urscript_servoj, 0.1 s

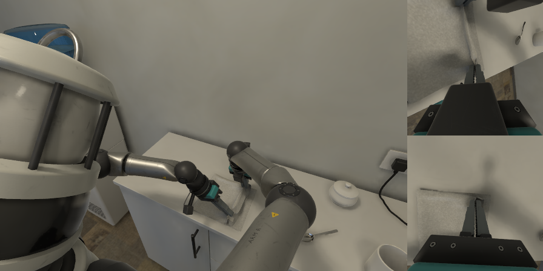R joints 86 18 -104 66 -105 66 55, 568 -85 39, 31 -7 -95, -2 -100 7, 3. L joints 66 29 -85 102 -115 52 -109, 424 -78 42, 22 -54 -81, -12 -84 53, 3. Torso joints 213. Camera 18 -227 676, 70 41 -58, 48 -88 -4
servoj([1.4955, 0.3173, -1.8126, 1.1559, -1.8354, 1.1565, 0.9555]) # right
rq_move(247) # right
servoj([1.1594, 0.4990, -1.4902, 1.7718, -2.0099, 0.9043, -1.9109]) # left
rq_move(245) # left
set_torso([0.213])

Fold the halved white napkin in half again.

servoj([1.4913, 0.3219, -1.8093, 1.1566, -1.8333, 1.1476, 0.9487]) # right
rq_move(241) # right
servoj([1.1627, 0.4909, -1.4957, 1.7684, -2.0166, 0.9157, -1.9037]) # left
rq_move(238) # left
